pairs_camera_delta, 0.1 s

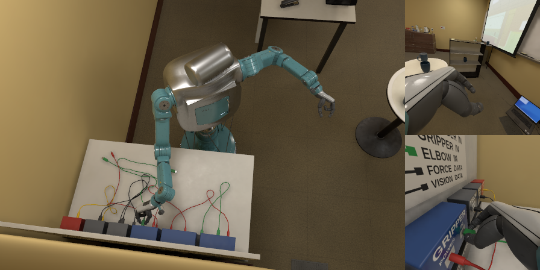R -302 445 1570, -11 89 44, -99 -15 7, 2, tips 15 36 123, 16 60 126, 7 45 63. L 676 -110 1688, 0 95 31, -100 -1 5, 17, tips 15 -25 124, 15 -69 125, 6 -43 74. Base. Camera 1781, -4 -38 -92

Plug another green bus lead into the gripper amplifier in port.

R: position x=+0 y=+8 z=-3 rotation rx=-0.2 ry=+0.0 rz=-0.1 grip=-2 thumb thumb_x=+7 thumb_y=+31 thumb_z=-15 index index_x=+7 index_y=-33 index_z=-17 middle middle_x=+0 middle_y=+0 middle_z=+0 | L: position x=+0 y=+1 z=+0 rotation rx=+0.1 ry=+0.0 rz=+0.0 grip=+1 thumb thumb_x=+0 thumb_y=+0 thumb_z=+0 index index_x=+0 index_y=+0 index_z=+0 middle middle_x=-1 middle_y=+0 middle_z=+0 | base forward=+0 left=+0 turn_left=+0.0
